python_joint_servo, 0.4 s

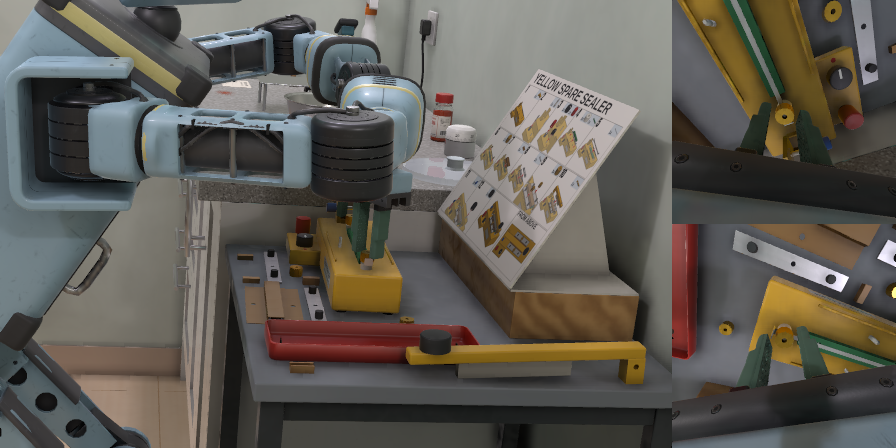R joints 125 27 -88 109 -86 93 -132, 460 -81 94, 0 0 -100, -54 84 0, 30. L joints 134 35 -99 112 -81 85 130, 462 128 93, 0 0 -100, -81 58 0, 30. Torso joints 335. Base. Camera 217 -1636 536, 12 96 -25, 99 -10 9
right.servo_j([2.190, 0.480, -1.538, 1.897, -1.500, 1.616, -2.296])
right.gripper.move(0.030)
left.servo_j([2.343, 0.612, -1.722, 1.962, -1.421, 1.479, 2.277])
left.gripper.move(0.030)
torso.move(0.335)
base.move(0.000, 0.000, 0.000)

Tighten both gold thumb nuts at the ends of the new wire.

right.servo_j([2.189, 0.477, -1.537, 1.893, -1.499, 1.618, -2.553])
right.gripper.move(0.024)
left.servo_j([2.339, 0.614, -1.716, 1.963, -1.424, 1.483, 2.533])
left.gripper.move(0.024)
